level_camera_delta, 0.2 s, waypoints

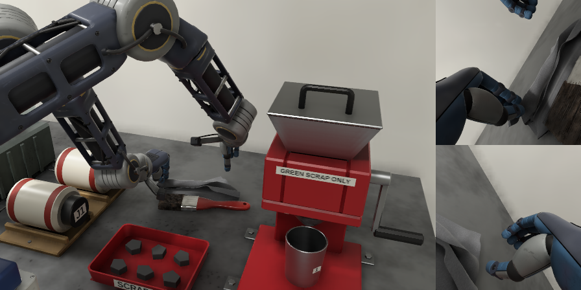R 29 490 888, 1 99 15, 1 -15 99, 40, tips 12 13 104, 18 65 105, 3 66 105, -11 66 102. L -134 530 876, 6 87 50, -40 48 -78, 0, tips 13 -30 105, 18 -42 105, 3 -42 105, -11 -38 102. Camera 580, 0 45 89, 100 -1 0

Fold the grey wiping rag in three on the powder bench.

R500500500500500500501t500499500i500500500m500500499r500500499 Lt501487495i499507497m501503498r500499500
